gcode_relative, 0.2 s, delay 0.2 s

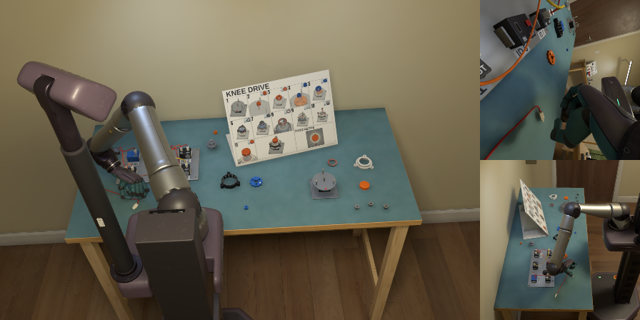R 352 233 46, -57 -1 -82, -9 -99 8, 13, tips 17 27 107, 18 67 108, 6 43 75, -10 40 66, -21 39 60. Base. Camera -791 -227 1429, 69 4 -72, -1 -100 -7

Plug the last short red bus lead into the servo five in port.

G91 G1 X0.9 Y2.2 Z-4.7 A-0.2 B0.7 C-7.8 S12.5
